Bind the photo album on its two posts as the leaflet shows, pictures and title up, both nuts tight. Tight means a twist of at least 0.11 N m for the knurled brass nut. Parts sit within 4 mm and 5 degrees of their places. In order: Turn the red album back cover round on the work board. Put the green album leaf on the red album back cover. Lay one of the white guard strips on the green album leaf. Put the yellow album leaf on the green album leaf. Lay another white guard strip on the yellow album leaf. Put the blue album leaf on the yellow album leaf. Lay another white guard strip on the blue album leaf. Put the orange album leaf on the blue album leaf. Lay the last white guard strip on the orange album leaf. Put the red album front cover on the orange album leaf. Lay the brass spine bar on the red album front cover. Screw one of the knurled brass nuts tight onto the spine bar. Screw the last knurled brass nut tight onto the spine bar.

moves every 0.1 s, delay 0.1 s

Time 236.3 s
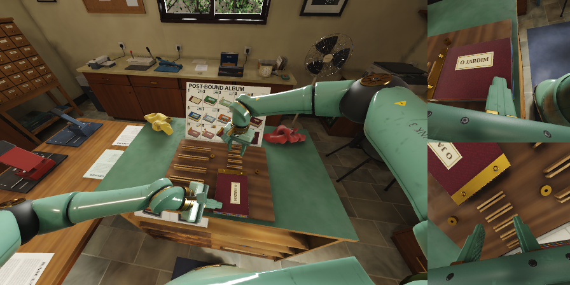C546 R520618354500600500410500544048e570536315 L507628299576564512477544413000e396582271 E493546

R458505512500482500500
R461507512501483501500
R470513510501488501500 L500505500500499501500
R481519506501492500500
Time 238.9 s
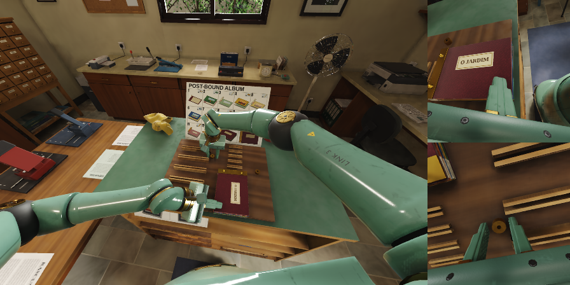C546 R500636362500600500401500515034e544554312 L507628299576564513477544413000e396582271 E493546

hold
hold
R500501501
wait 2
R500502501500500500480
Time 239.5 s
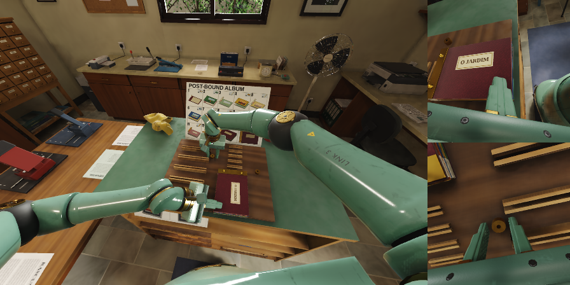C546 R500636362500600500401500515034e544554312 L507628299576564513477544413000e396582271 E493546

hold
hold
R500501500
R500500500
R500495500
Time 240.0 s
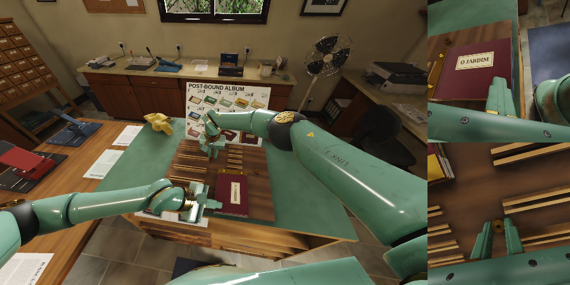C546 R499636362500600500401500515020e544554312 L507628299576564513477544413000e396582271 E493546

R501488500
R503478498500499500500
R507471495499497500500
R517473487499494499500
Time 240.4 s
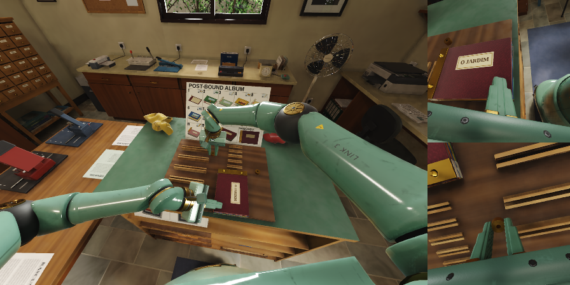C546 R501627361500600500401500513020e550547315 L507628299576564513477544413000e396582271 E493546

R529481479499490499500
R538491472499486500500
R542498468499484500500
R543502467499484500500
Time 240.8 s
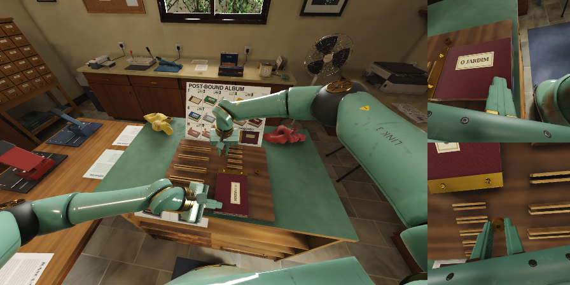C546 R515622350500600501400500494020e570537315 L507628299576564513477544413000e396582271 E493546

R541503468499485500500
R531502475499488500500
R520502484499492500500
R510502493
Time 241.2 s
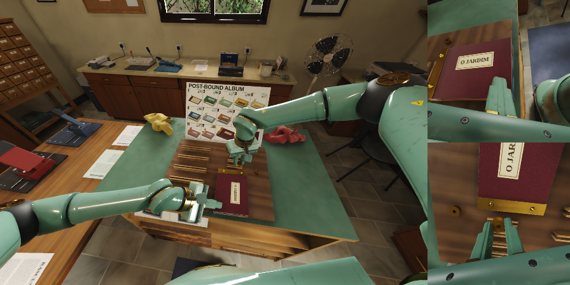C546 R529622339500600500403500476020e585533311 L507628299576564513477545413000e396582271 E493546

hold
R501501500
hold
hold
hold
